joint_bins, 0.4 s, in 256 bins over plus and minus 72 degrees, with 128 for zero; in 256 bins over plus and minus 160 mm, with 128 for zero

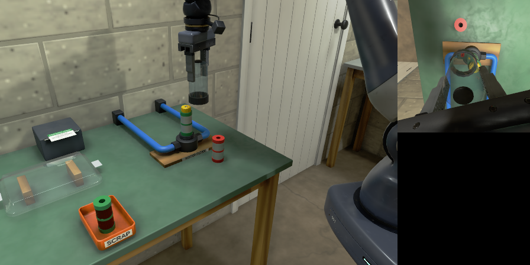R joints 51 40 57 0 84 -6, 398 -420 1046, -1 0 -100, 71 71 0, 53. Torso joints 483. Base. Camera 555 407 1305, -17 -87 -47, -98 19 -1

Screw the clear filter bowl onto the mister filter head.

124 136 113 128 136 106 100 128 128 128 128
